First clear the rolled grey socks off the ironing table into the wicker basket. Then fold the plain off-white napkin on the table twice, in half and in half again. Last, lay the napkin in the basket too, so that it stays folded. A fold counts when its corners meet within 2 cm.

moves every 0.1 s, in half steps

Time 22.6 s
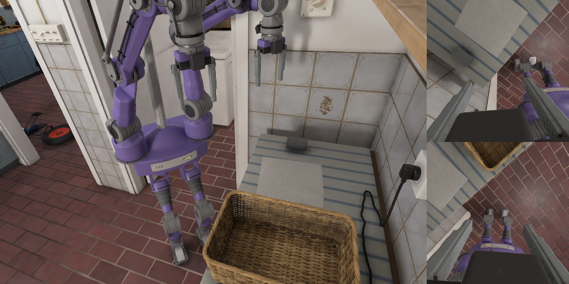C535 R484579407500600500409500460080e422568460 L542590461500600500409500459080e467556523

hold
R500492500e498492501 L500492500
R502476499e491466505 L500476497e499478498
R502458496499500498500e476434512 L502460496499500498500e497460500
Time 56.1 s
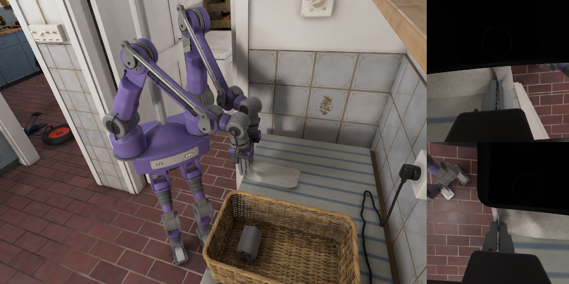C535 R517676439507599509592497462002e435559463 L526676457500599490407503537002e479545511

R497482503 L496484501
R512468495 L512468495
R522458492 L521460493
R525456490 L524458491
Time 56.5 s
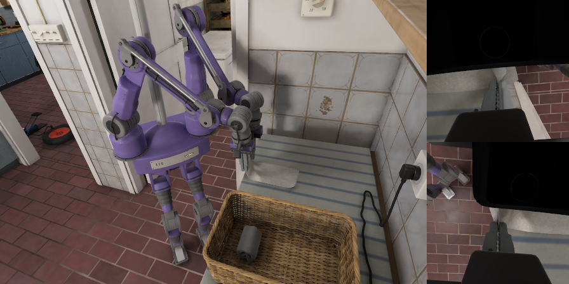C535 R519669438507599509593497462002e433558464 L528669457499599490407503537002e475545516

R528458487 L527460488
R531462487 L531464487
R534468488 L534468488
R535472486 L535472486
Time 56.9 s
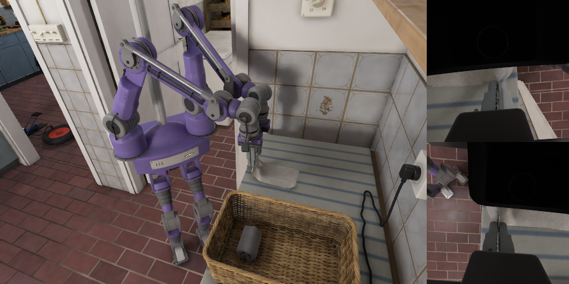C535 R526661436506599509593497462002e434559464 L535662454499599490407503537002e473545517

R538476484 L535478486
R538480484 L537482485
R540488483500500500500 L540486485501500502500
R540492483501500502500 L541490484501500504500
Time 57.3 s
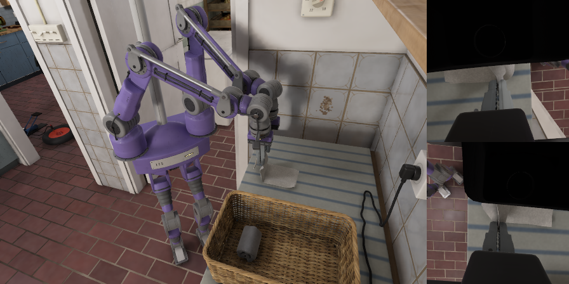C535 R534657432506599509593498462002e439562462 L543658451498600490407502537002e477545514

R541498484501500504500 L540498485502500509500
R541502484501500504500 L540502485505500512500
R540508483502498506500 L540508485507502518500
R537510482504498507500 L535510486508502519500
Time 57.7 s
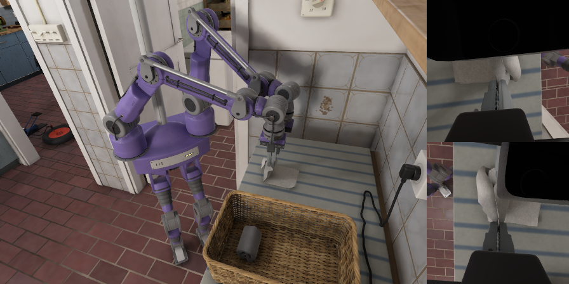C535 R543658428502599511593502463002e447570459 L551659447487599494408491538002e487547506

R524508491502500506500 L524508491506500513500
hold
hold
hold
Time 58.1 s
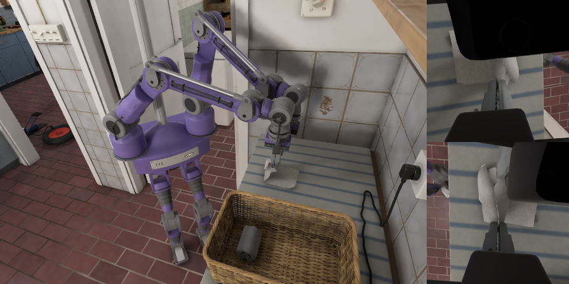C535 R545658428500599511593504463002e451574458 L553659447483599496408486537002e492549502

hold
hold
R502502499
L500500500
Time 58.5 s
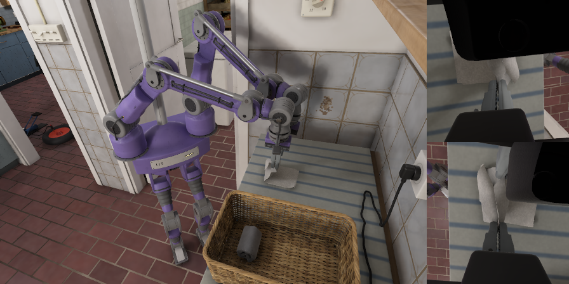C535 R545659428500599511593504463002e451574458 L553659446484599496408486537002e492549502

R500500497
L502500499
hold
R500500500
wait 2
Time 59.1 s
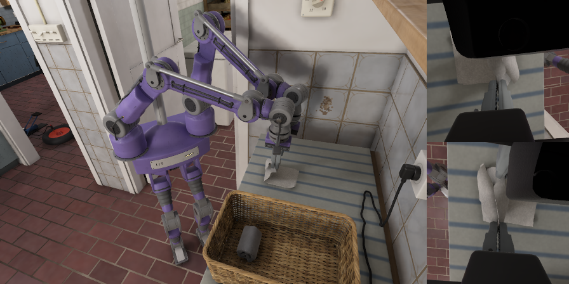C535 R545659427500599511593504463002e451574458 L553659446484599496408486537002e492549502

R516510494501500504500 L516510494505502512500
R532520489504500507500 L531518487509502521500
R540530485506500511500 L542528481509502524500
R537532485505500509500 L537530482508502522500
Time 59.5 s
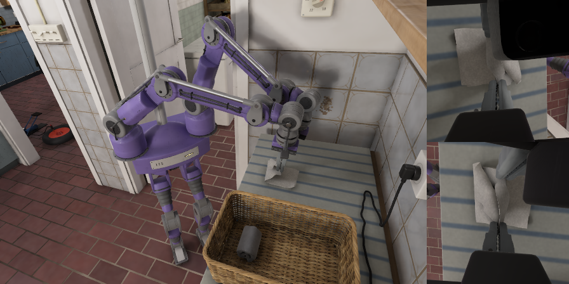C535 R551662425495599514592510463002e458584455 L559663444472596500411474537002e503554495

R530534489504500507500 L531534487508502519500
R525538492502500506500 L527536488506502513500
R525544492 L525542490504500507500
R522544492498500501510 L522542489501500504510
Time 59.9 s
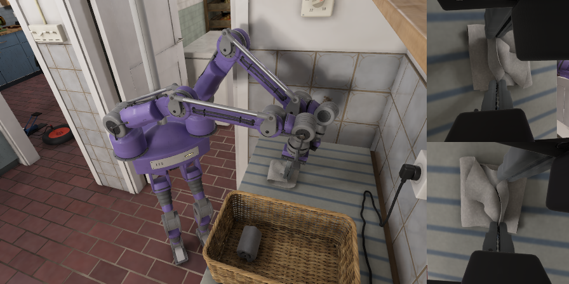C535 R557671423491598516592514463002e466601453 L565671441462592505415463537002e515564488

R513526494 L515526493
R507506496500500500526 L507506496500500500525
R507496496499502496500 L507492496
R513492494498502491524 L513490494500500500519
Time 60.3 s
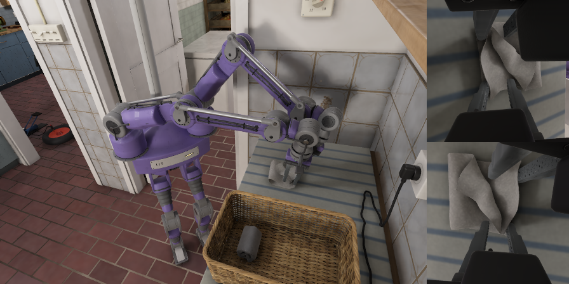C535 R559673422492599515592513463028e468607453 L567673440461592505415462537028e518567486

R519490492497500490500 L519490492
R519490492496500493500 L521492491
R511486494 L513490494
R499480496 L507486499
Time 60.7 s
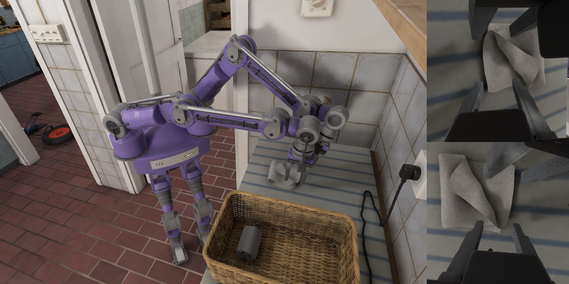C535 R562671421497599513592508462045e468608453 L571671438461592505415462537045e520568486

R484464490499502498500 L506474501
R469450484499506498500 L507466499500498497500
R447436479498512501503 L507458499502494496500
R424428477497520503504 L504456499505486496505
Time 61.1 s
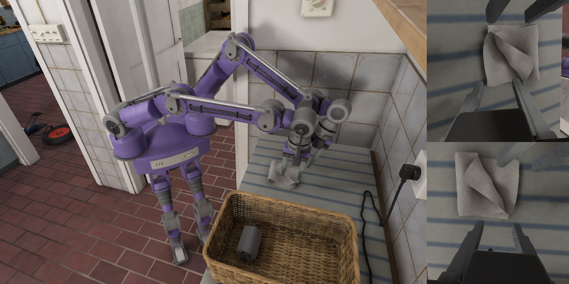C535 R556661418498599512590507458047e462594452 L573664438462592505414463535045e518566487

R402426472497528503500 L502458499509474492500
R388426468497532503500 L497464500513462487510
R381426466495534504500 L487476497514452486500
R380430467495534504504 L479486497516446484505
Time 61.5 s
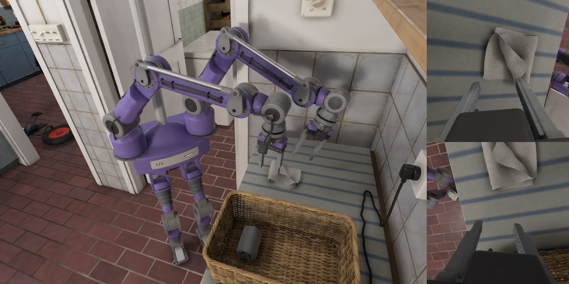C535 R533645411499600510578507438049e443569454 L572657438468595504406468508055e512561490

R377438467495534504500 L472494497514442483500
R373444465495534504500 L466500497514442483505
R370452465494536502500 L463502496512442483500
R369458463494536502503 L463502496510442484505
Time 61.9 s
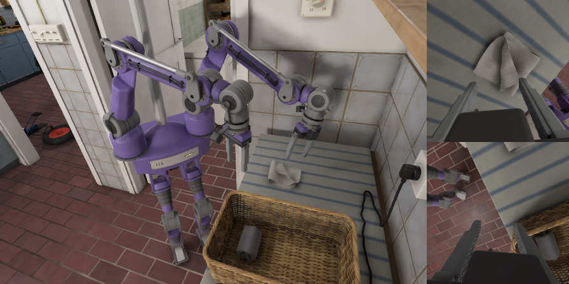C535 R506633404499600506560505420053e422554460 L565656437479598502408482465065e503555494

R366462463497534503500 L465502498509440485500
R366464463497534503500 L465502498507440484505
R366466463496534501500 L463502496506440485500
R367466464496534501504 L463502496503440485503
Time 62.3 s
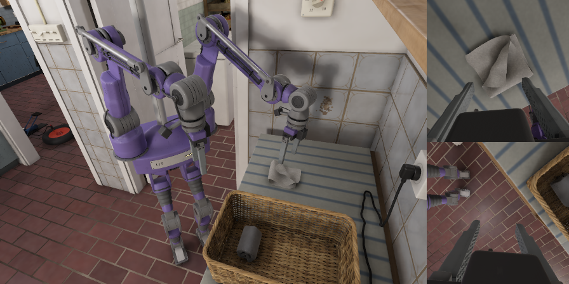C535 R477625396500600504537503407056e405547468 L557657437490600501431494427075e495551498

R380468467496532501500 L467502498501446486500
R399472472497526503500 L473500499501454489500
R428482479497518503500 L482500500501468492500
R457488486497512503500 L489502499501480494500
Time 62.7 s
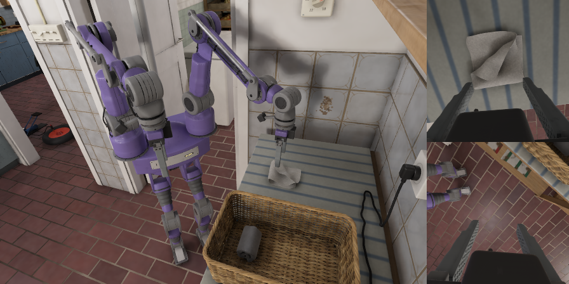C535 R455619390500600501518501402060e397545476 L551657437499600500459500409078e489549501

R479494494498506501500
L499500498500496500500
hold
hold
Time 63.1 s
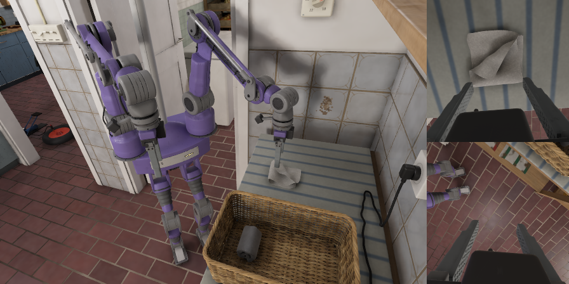C535 R452618389500600500515500401060e397545477 L551657436500600500464500407078e488548502

hold
hold
R500500500
L500500503
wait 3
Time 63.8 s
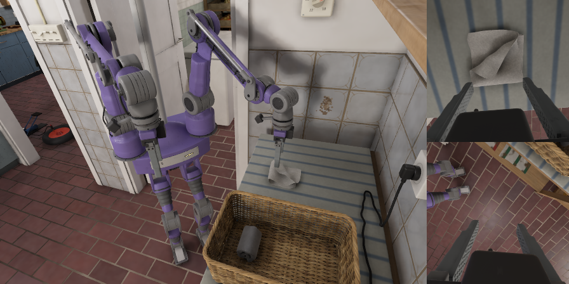C535 R452618389500600500516500401060e397545477 L551657437500600500464500407078e488548502

L497504497500496500493
L498512494500488500470
L495522491500476500500
L494530489500466500461
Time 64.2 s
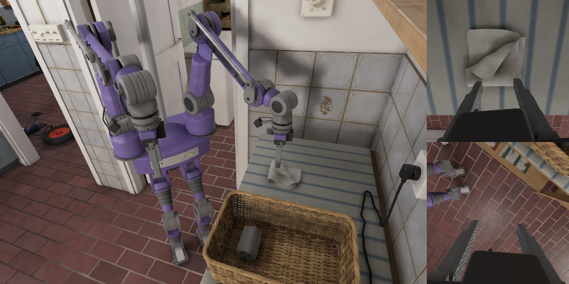C535 R452618389500600500516500401060e397545477 L550660436500600500472500404048e489549501

L493536485500460500500
L492540484500456500472
L494542487500462500500
L498540491500470500494
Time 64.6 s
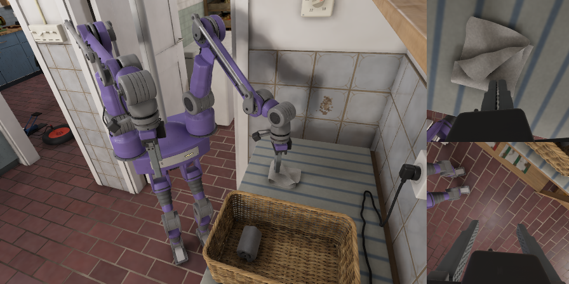C535 R452618389500600500516500401060e397545477 L548669432500600501504501400000e493551495

L499534496500482500500
L500526500500490500500
L500516500
L503510500
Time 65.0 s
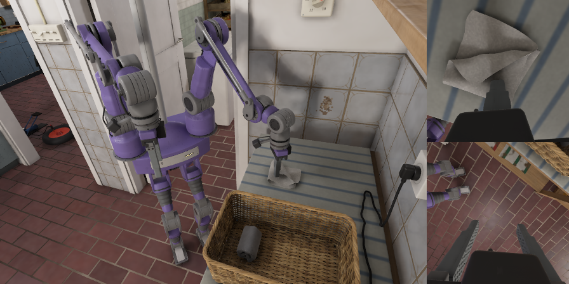C535 R452618389500600500516500401060e397545477 L548674432500600501512501401000e495553492

L504506502
L505504503
L509504505
L515504509
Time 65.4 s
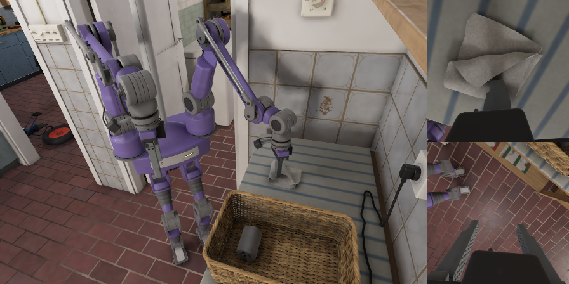C535 R452618389500600500516500401060e397545477 L550675433500600501511501401000e496553492

L520504512
L523504512
L526504510
L528502508
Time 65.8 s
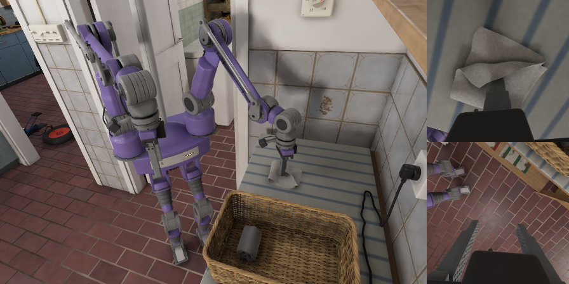C535 R452618389500600500516500401060e397545477 L555676435500600501511501401000e498554491

L529502507
L529502507
L531502506
L531500506
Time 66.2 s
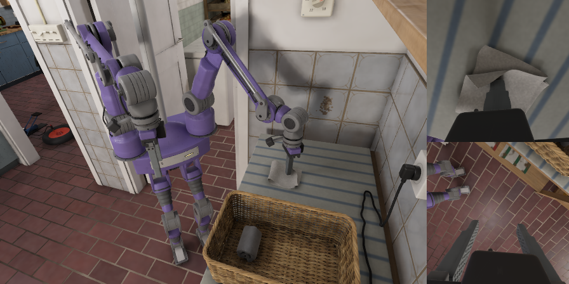C535 R452618389500600500516500401060e397545477 L562676437500600501511501401000e501556491

L531500506
L529500507
L528500506
L529500504
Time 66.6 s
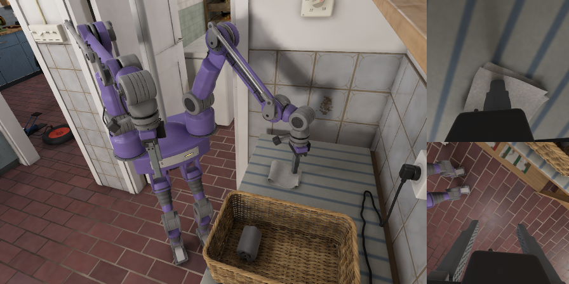C535 R452618389500600500516500401060e397545477 L568676438500600501511501401000e504557490

L531500506
L531500506
L529498504
L529496504
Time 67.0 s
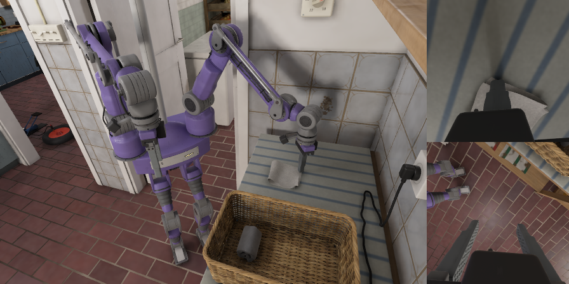C535 R452618389500600500516500401060e397545477 L575676439500600501511501401000e508559490

L525488505
L521480503
L515472503
L511470501
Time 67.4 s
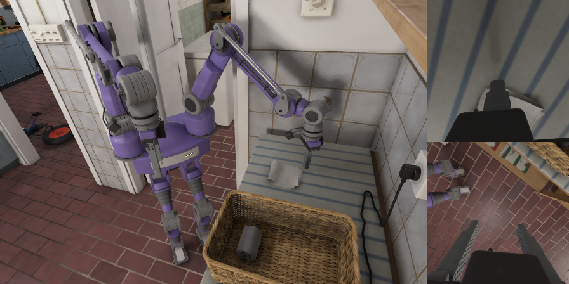C535 R452618389500600500516500401060e397545477 L579671440500600501511501401000e508559491

L507476502
L503484500500500500510
L494488499500502500507
L485488497500502500515
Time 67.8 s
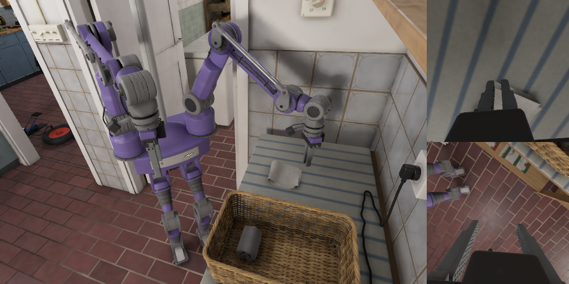C535 R452618389500600500516500401060e397545477 L579668440500600501511501401010e507557492

L472482494500504500500
L460474492500506500523
L448468491500508500500
L440468490500510500524
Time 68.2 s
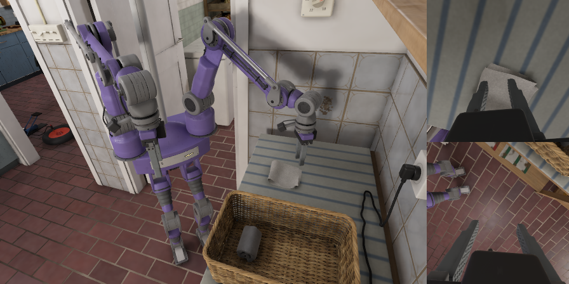C535 R452618389500600500516500401060e397545477 L569662438500600501506501400037e501554495

L436472488500510500500
L434476489500508500511
L440484490498508501500
L447492492498508501504
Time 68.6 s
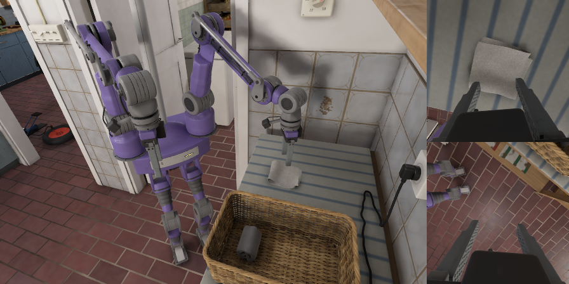C535 R452618389500600500516500401060e397545477 L556657436500600500499500400059e492550499

L461496493
L475498498500502500500
L489500499
hold
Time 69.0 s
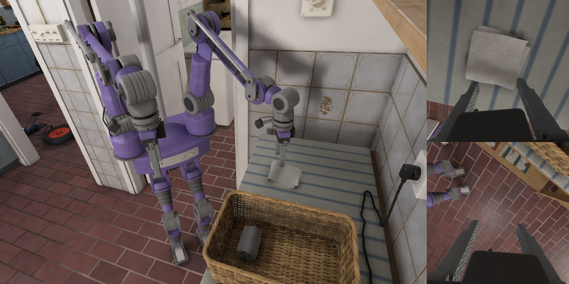C535 R452618389500600500516500401060e397545477 L551657435500600500498500400059e489549501

hold
L504506499501504502500
L506516498501510502494
R500500500 L512530498500516500500
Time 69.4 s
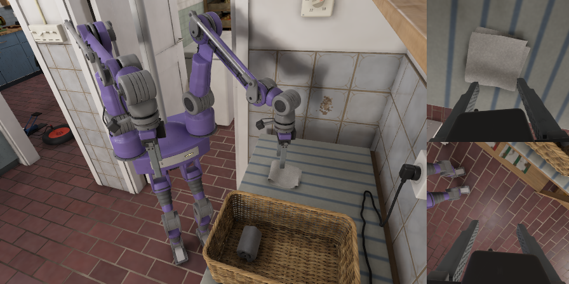C535 R452618389500600500516500401060e397545477 L552660435500600501493501400059e490549500

L514540499500522500488
L517550499500526500500
L519554498500528500500
L516552497500524500500
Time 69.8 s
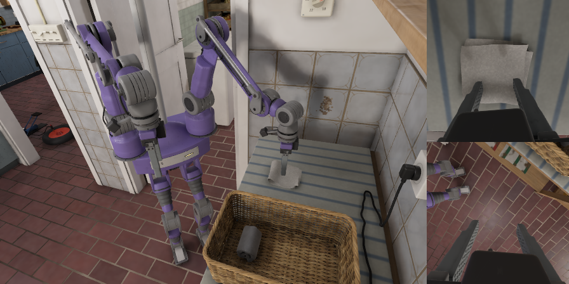C535 R452618389500600500516500401060e397545477 L556670435500600500474500404047e496552494

L510544497500516500500
L504534499500508500500
L502524499500504500497
L500516500
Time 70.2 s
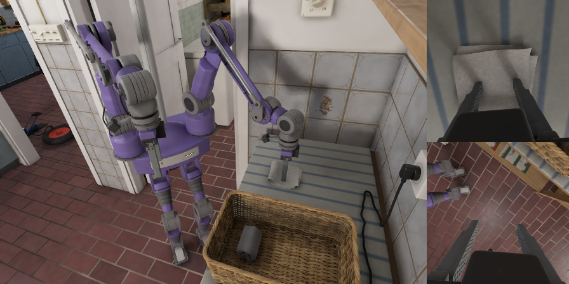C535 R452618389500600500516500401060e397545477 L557677434500600500468500405044e500555490

L500510500
L500506500500508500500
L498504501500520500500
L498504501500536500500
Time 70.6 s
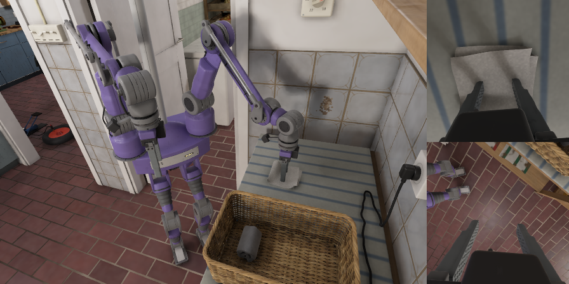C535 R452618389500600500516500401060e397545477 L556678434500600501459501409044e500556490

L496504501500552500500
L494504502500568500500
L491504502500578500500
L490504503500582500500
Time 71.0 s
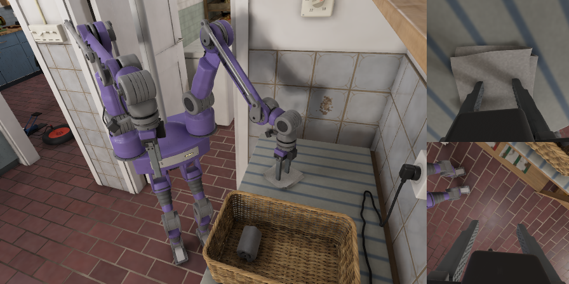C535 R452618389500600500516500401060e397545477 L555678435500600501424501434044e500555490

L488504505500582500500
L488504505501582502500
L487504506501582502500
L485504507498582501500
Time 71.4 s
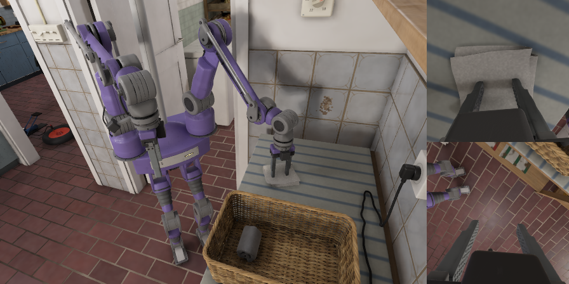C535 R452618389500600500516500401060e397545477 L552678436500600501400500496044e498554491

L482504507498582501500
L482504507501582502500
L482504507501582502500
L481504508501582502500
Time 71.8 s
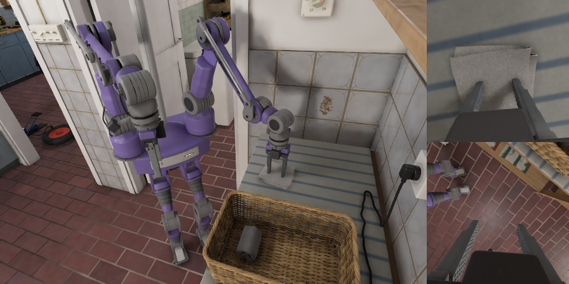C535 R452618389500600500516500401060e397545477 L549678438500600500415500553044e496553493

L479504509500582500500
L478504508500582500500
L478504508501582502500
L476504509501584502500
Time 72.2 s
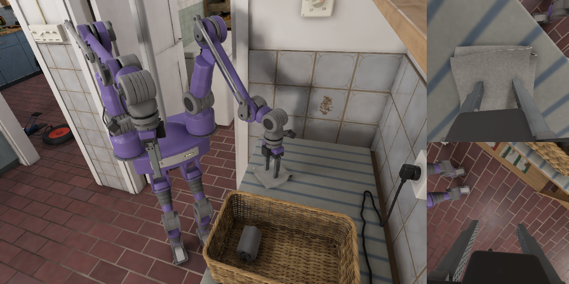C535 R452618389500600500516500401060e397545477 L544678440501600500460500592044e494552494

R503500500 L478504511501582502500
R508506506499498498500 L476504512501580502500
R516516516496492495503 L475504510501578502500
R531528531495486491500 L470504511501566502500
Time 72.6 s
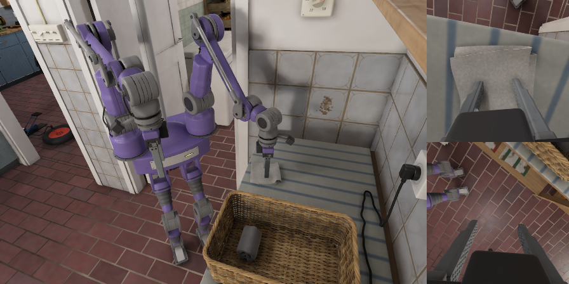C535 R454621392502600499519498402063e396545478 L539678442500600500516500599044e492550496

R546538543494480487500 L467504514501552502500
R557548554492474484500 L464504516500534500500
R564556562490470482504 L462504516500518500500
R567558566488470482500 L463504515
